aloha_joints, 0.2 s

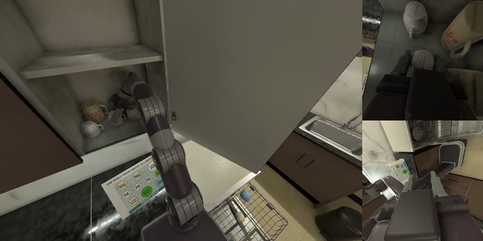R joints 59 36 16 90 -157 -79 109, 289 -403 1265, 1 70 -71, -1 -71 -70, 42. L joints 89 42 -5 57 138 -87 -87, -79 692 1482, -67 -1 -74, 1 100 -2, 62. Torso joints 991. Base. Head 60 40. Camera -17 75 1877, 38 66 -64, 87 -50 0
[1.550, 0.740, -0.086, 1.001, 2.407, -1.527, -1.516, 0.66, 1.025, 0.623, 0.281, 1.565, -2.748, -1.380, 1.910, 0.45, 0.991, 0.000, 0.000, 0.000, 1.047, 0.699]

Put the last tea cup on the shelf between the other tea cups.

[1.551, 0.742, -0.086, 0.998, 2.407, -1.528, -1.518, 0.85, 1.025, 0.623, 0.281, 1.565, -2.748, -1.380, 1.910, 0.45, 0.992, 0.000, 0.000, 0.000, 1.046, 0.698]
